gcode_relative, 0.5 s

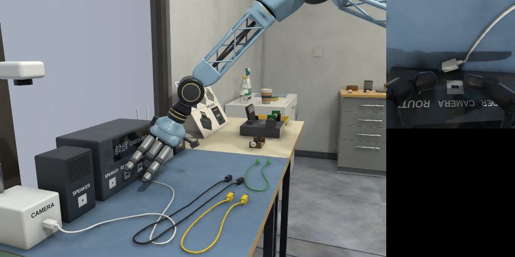R 850 -321 40, 48 1 -88, 14 99 9, 38, tips 0 -32 158, 30 122 159, 0 29 160, -30 122 159. Camera 603 678 382, 11 -97 -21, -99 -11 -1

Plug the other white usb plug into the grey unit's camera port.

G91 G1 X1.3 Y0.8 Z-11.3 A0.0 B0.0 C-1.5 S37.5
